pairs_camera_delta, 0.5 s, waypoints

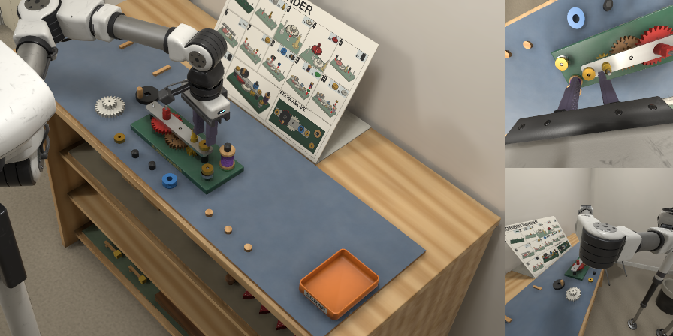R -101 -72 1631, -5 69 72, -60 -60 53, 33. Base. Camera 1235, 5 -69 -72

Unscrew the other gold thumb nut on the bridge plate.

position x=-1 y=+1 z=+0 rotation rx=-3.2 ry=+44.1 rz=+45.9
